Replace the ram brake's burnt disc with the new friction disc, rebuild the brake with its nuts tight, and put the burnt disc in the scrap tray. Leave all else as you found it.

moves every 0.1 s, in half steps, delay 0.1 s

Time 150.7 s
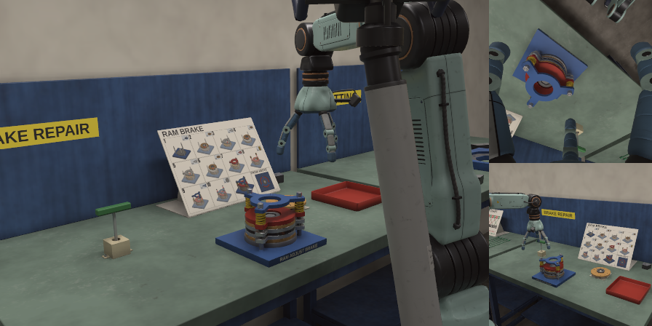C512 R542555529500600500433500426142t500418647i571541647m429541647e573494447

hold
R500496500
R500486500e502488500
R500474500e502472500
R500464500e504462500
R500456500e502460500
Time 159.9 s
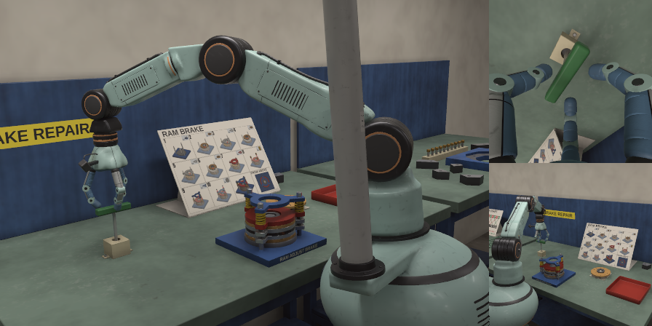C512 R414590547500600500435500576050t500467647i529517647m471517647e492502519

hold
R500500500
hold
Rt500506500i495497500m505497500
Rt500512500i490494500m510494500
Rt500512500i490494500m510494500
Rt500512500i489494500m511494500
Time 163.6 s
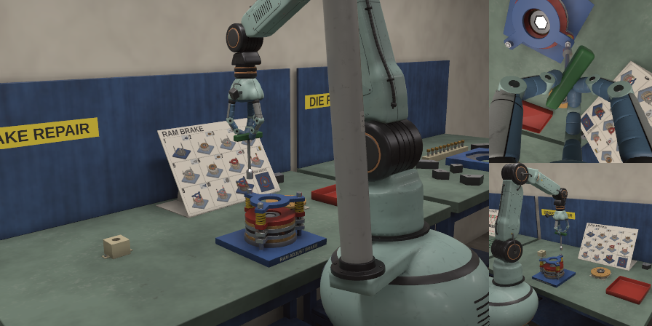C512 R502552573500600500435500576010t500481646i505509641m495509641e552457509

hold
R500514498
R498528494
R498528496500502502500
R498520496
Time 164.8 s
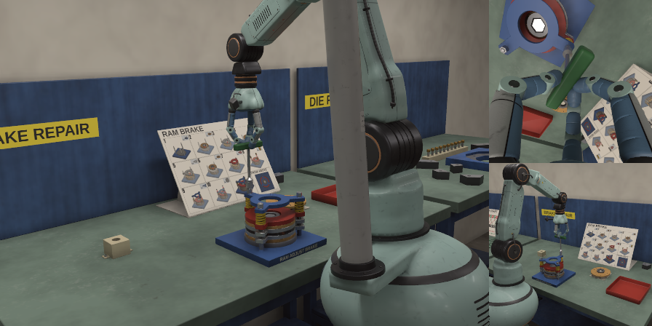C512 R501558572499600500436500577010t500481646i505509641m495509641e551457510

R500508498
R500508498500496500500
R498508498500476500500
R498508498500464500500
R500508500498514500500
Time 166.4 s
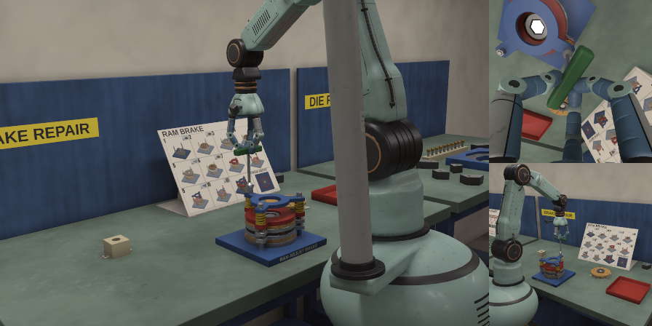C512 R501561572499600499436500577011t500481646i505509642m495509641e549458511

R498502506500496500500t500496500i503502500m497502500
R507504518500476500500t500490500i512505502m489505502
R511506525500452500500t500476500i525511504m475511504
R503506518500428500500t500473499i525510504m474510504
R488502505500410500500t500487500i519507502m481507502
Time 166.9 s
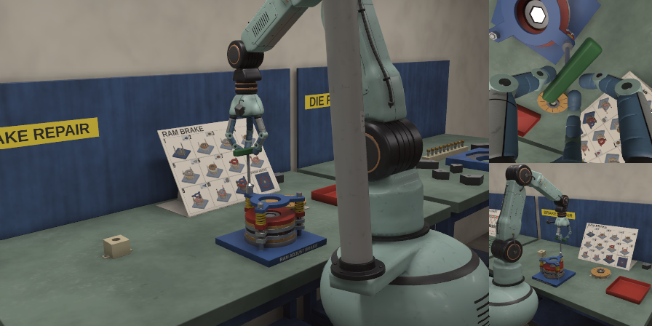C512 R502562576500600500422500563036t500467647i518515644m483515644e548459514

R484500497500410500500t500499500m490503501
R486500493500414500500i505501500
R488500493500416500500t500503500m497500500
R488500493500416502500t500503500i503496500m501499500
R490500491500416502500t500508499i498491499m507495499
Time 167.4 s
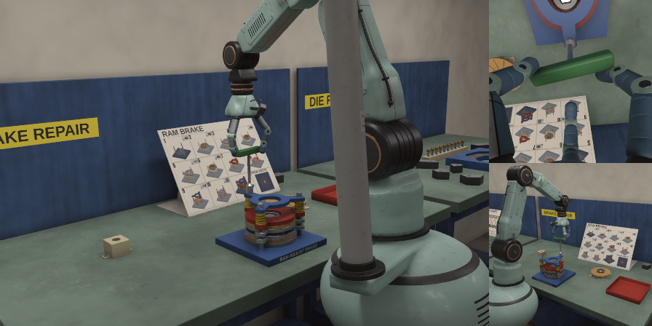C512 R499562575500600499401500487072t500450647i530525646m464522646e547460515

R492500490502420502500t500513498i491488497m514492497
R496500492502448500500t500516497i487489496m515491495
Rt500507499i492495498m509495498
Rt500505500i496497500m505497500
Rt500502501i499499502m501500502
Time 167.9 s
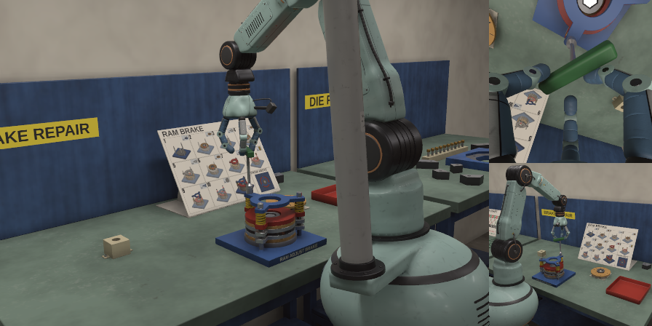C512 R497562573500600500422500438041t500465645i521513643m478513643e547459514

R492500500500502500500t500501501i501500502m499500502
R456500494500512500500t500495501i508504502m492504502
R421498486500522500500t500485501i519511503m481511503
R421498474500528500500t500480501i526515502m475515502
R444500463498528500500t500482500m479512500
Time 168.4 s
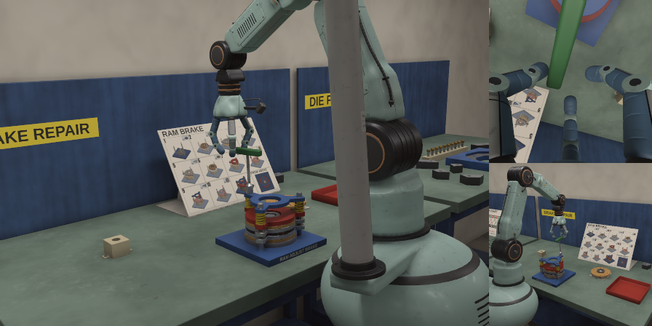C512 R488562572500600500417500445055t500459646i528516646m471516646e543461515

R476500453498528502500t500487499i512507499m488507499
R501500448500528502500t500493499
R528500459500528500500
R547500476500528500500
R558500501500528500500
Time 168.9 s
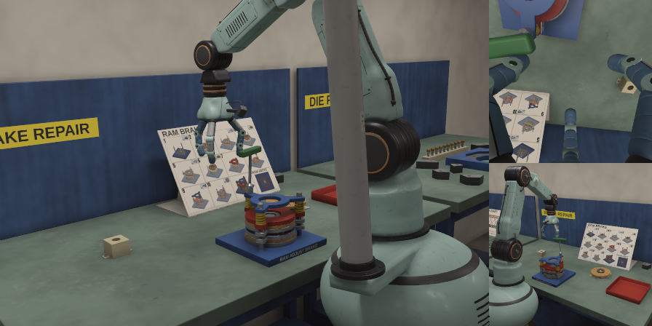C512 R483562561500600500405500469100t500439646i549528646m451528646e543460511

R559500525498528500500t500501500
R549500552498528500500
R530500569500526500500t500502500
R504500576500526498500t500502501
R480500575500528498500
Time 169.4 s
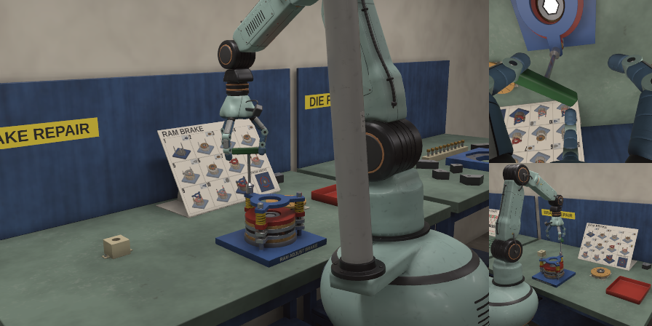C512 R496562569499600499400499495099t500441646i549528646m451528646e548458511

R457500560502528500500t500502501
R442500539502528500500
R438500511502528500500
R445500487502526500500
R464500466500528500500
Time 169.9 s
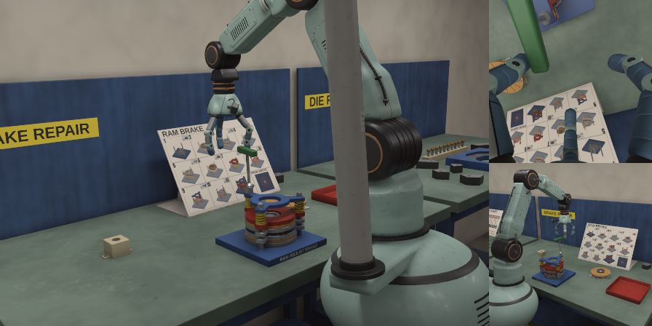C512 R485562582500600499402500522098t500442647i549528646m451528646e538465522

R486500453500528502500t500501499
R513500449500528502500
R540500456500528500500
R559500477500528500500
R570500500500528500500
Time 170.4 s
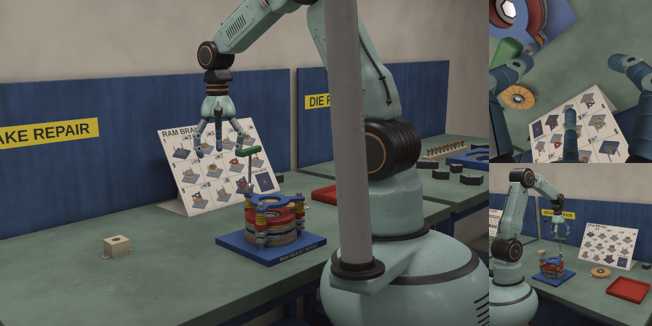C512 R484562571500600500412500547097t500444646i549528646m451528646e541462516

R569500527498526500500
R559500549498526498500t500499500
R535500566500528498500
R512500575500528498500
R487500569500528500500t500499501
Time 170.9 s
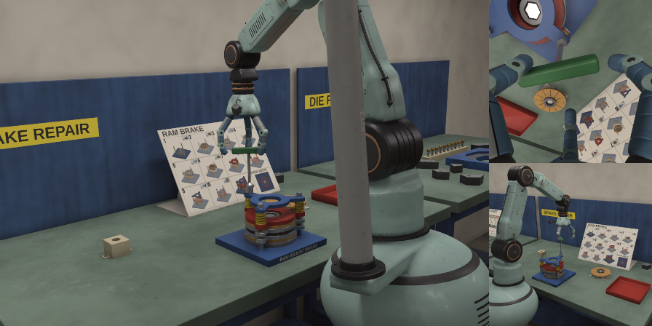C512 R500562580499600499427500568097t500443646i549528646m451528646e546460517

R467500556502528500500
R451500530502528500500
R446500505502528500500t500501500
R455500476502526500500
R472500455500526500500t500501500
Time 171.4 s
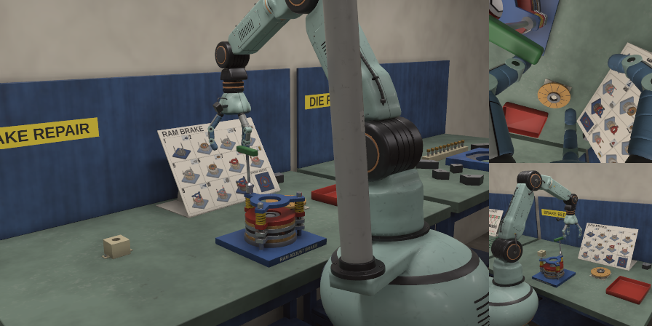C512 R491562591500600500448500585098t500442647i549528646m451528646e539466526

R499500444500528500500t500501500
R523500443500528500500
R550500453500528500500
R566500469500528500500
R576500494500528500500
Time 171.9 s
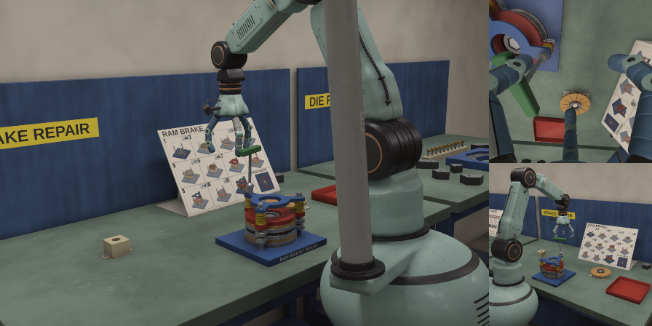C512 R493562578500600500472500596097t500444647i549528646m451528646e543461518

R575500520498528500500t500499499
R560500543498528500500
R541500560500528498500
R513500563500526498500
R489502559500526498500
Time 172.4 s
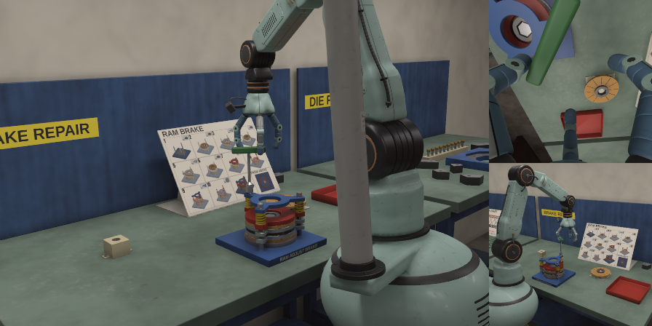C512 R511562585499600500499500600098t500442646i549528646m451528646e550460517

R466500542502528498500
R453500518502528500500
R451500490500528500500t500501501
R458500466500528500500
R477500445502528500500
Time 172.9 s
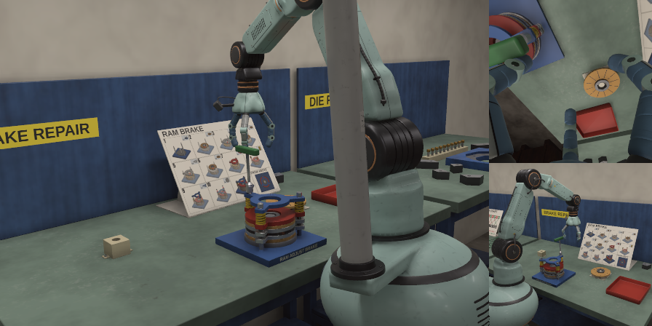C512 R502562593500600499525501597097t500443646i549528646m451528646e544464525

R499500432500528502500
R527500433500526502500
R549500443500526500500t500499500
R568498461498528500500
R575500484498528500500
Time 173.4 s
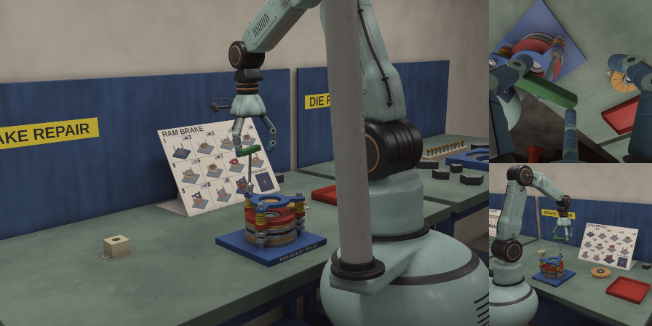C512 R504562577500600500549500587097t500444647i549528646m451528646e549459513

R569500513500528498500
R558500535500528498500
R535500550498528498500
R509500556500526498500
R480500547500526498500
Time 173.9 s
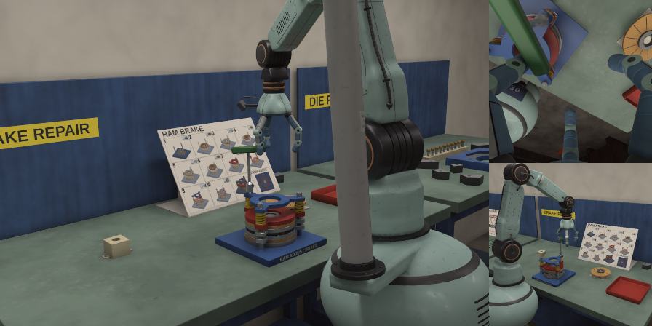C512 R521562581499600499571501571098t500442647i549528646m451528646e554457512

R460500532500528500500t500501499
R448500507502528500500
R445500481502528500500
R454500452500528500500t500499500
R471500433500528500500
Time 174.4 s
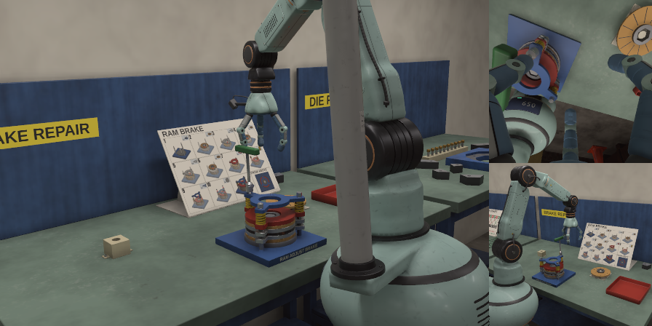C512 R511562586500600500587500550097t500444646i549528646m451528646e549460518

R496500424500528500500
R520500425500528500500
R545500438500526500500
R552500457500524500500
R512498491498516500500t500500501
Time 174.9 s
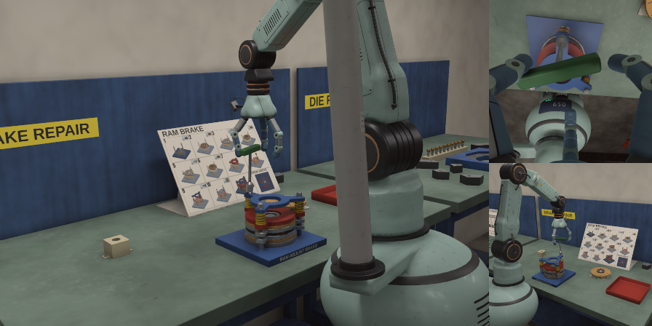C512 R512562568500600500597500525098t500443646i549528646m451528646e555456505

R465498522
R446500533
R449498531
R471498517
Rt500500499
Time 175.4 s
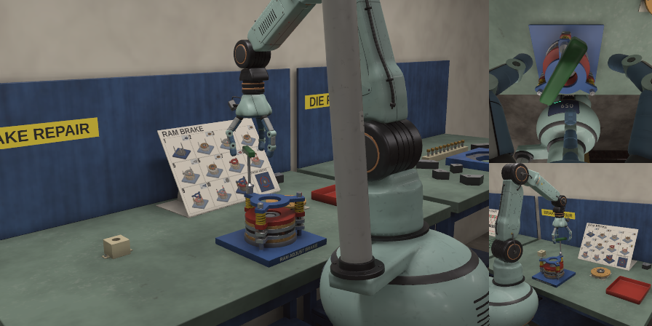C512 R505562571500600499598500518098t500443647i549528646m451528646e551457510

hold
hold
Rt500506500i494497500m505497500
Rt500512500i489494500m511494500
Ri489494500m511494500
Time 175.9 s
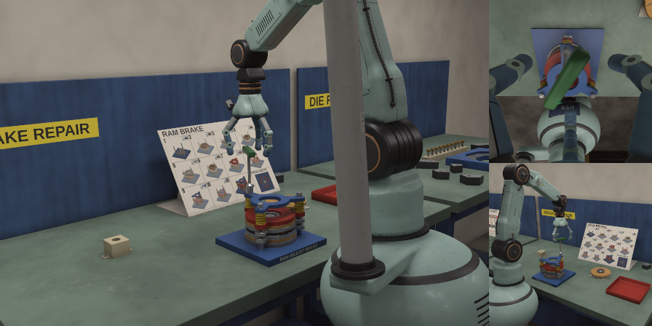C512 R504562572500600500598500518095t500444646i548528646m452528646e551457510

Rt500511500i490494500m510494500
Rt500511500i490494500m510494500
Rt500511500i490494500m510494500
Rt500512500i490494500m510494500
Rt500512500i490494500m510494500
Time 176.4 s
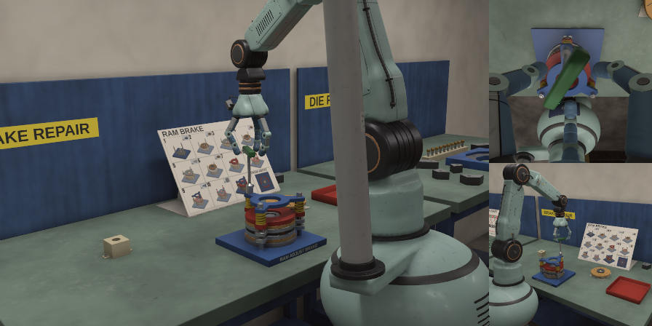C512 R505562572500600500598500518058t500463646i532518647m468519647e551457510

Rt500512500i490494500m510494500
Rt500512500i490494500m510494500
Rt500512500i490494500m511494500
Rt500504499i494497498m506496498
Rt500515492i481488488m519488488
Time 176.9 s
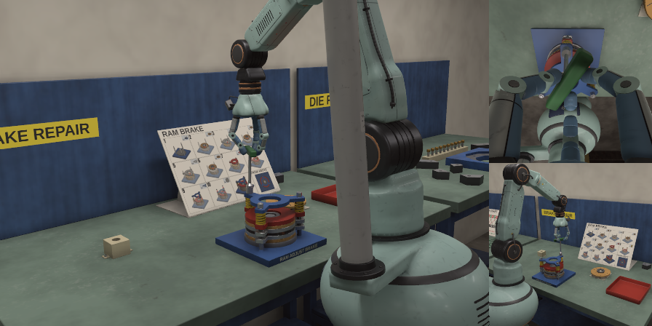C512 R505562572500600500598500518025t500480647i518511647m482511647e551457510

Rt500526483i470481475m530480475
R500496500t500531479i471479473m529480473
R500476500500498500500t500532477i480480480m520480480
R504458500500488500500i482480482m519480481
R518454497500454500500t500531479i482479482m518479481
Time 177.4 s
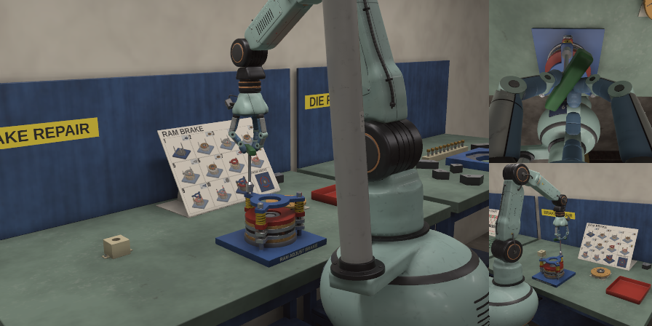C512 R504560572500600500598500519010t500481646i505509641m494509641e551457510

R534460494500416500500t500530481i477481477m524481477
R548470490500398500500
R559478485500394500500
R565486483500394500500
R567490483500394500500
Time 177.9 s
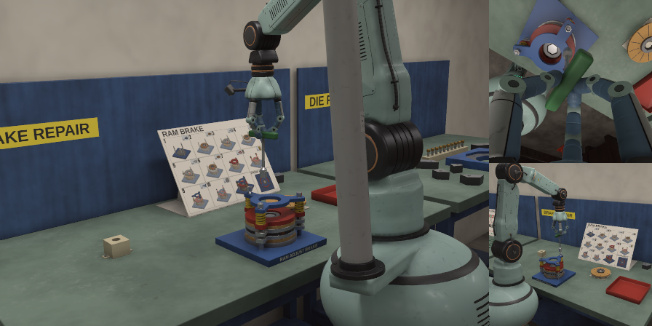C512 R515550569500600500560500580010t500481645i505509641m495509641e559455501

R565498483500394500500
R561504481500396500500
R551512483500402498500
R539518486500414498500
R524518491500434498500
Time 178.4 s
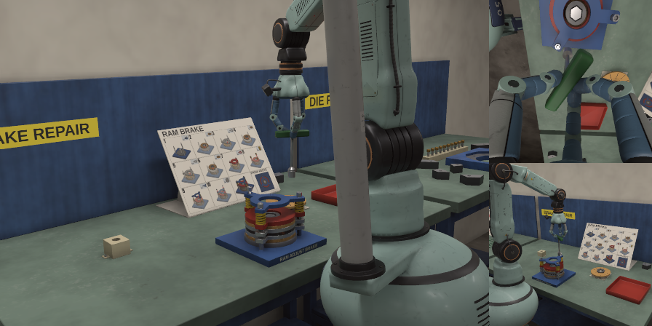C512 R531550564499600500467500594010t500481645i505509641m495509641e565453491

R510514496500456498500
R502510498500478500500
R500504500500494500500
hold
hold
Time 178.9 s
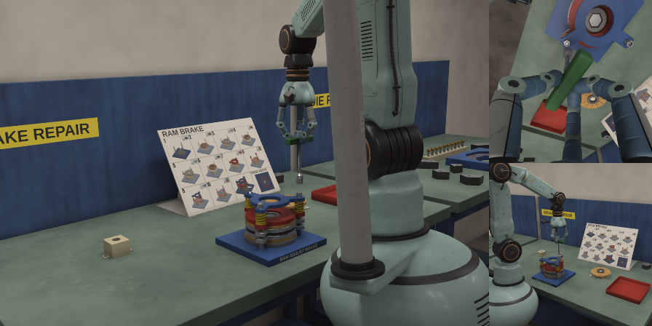C512 R535554563500600500435500576010t500481645i505509641m495509641e565453490

R498510492500500498500
R495520486
R495520486500500498500
R498512492
R500506496
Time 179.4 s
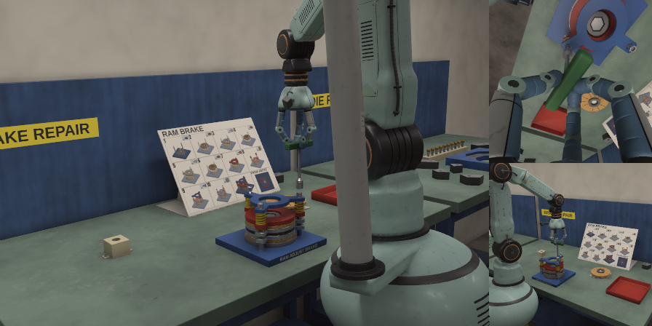C512 R534557561501600500436501576010t500481645i505509641m495509641e565453490

R500502498
hold
hold
R500502500
R500506502
R500508502
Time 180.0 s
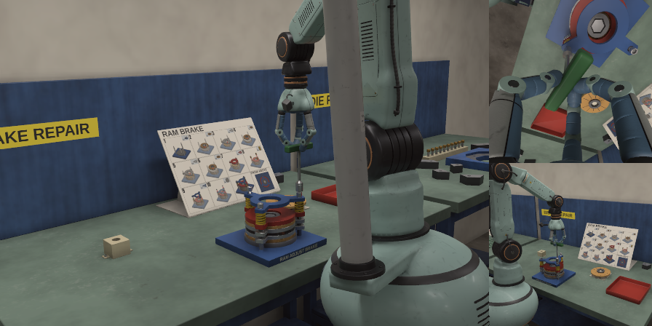C512 R534558560501600500436501576010t500481645i505509641m495509641e565453490

R500508500500496500500
R500506498500474500500
R500506498500464500500m523481477
R500506500500516500500
R500506502500568500500
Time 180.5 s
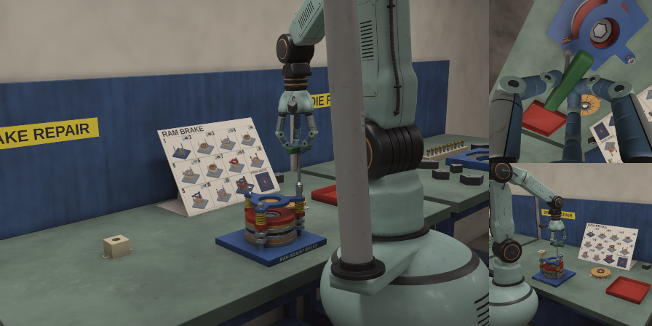C512 R534559560501600500426501568010t500481645i505509640m495509641e565453491

R500508502500536500500
R500504500500482500500
R500508498500474500500
R500508500
hold
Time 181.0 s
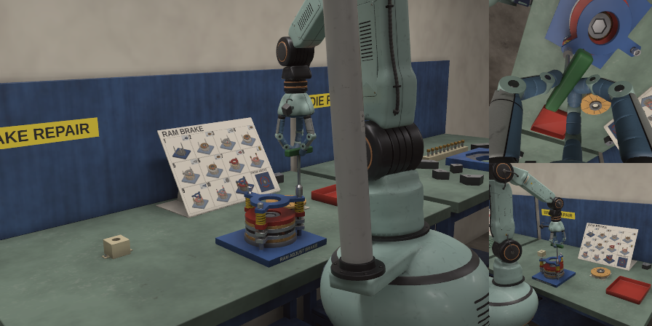C512 R534561560501600500436501577010t500481645i505509640m495509641e564453492

R500500500
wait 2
R498500502t500516492i487489490m513489490
R498500504t500501500i499500500m501500500
R498500506500500502500t500498500i502501500m498501500
R500500508500496502500t500496500i503502500m497502500
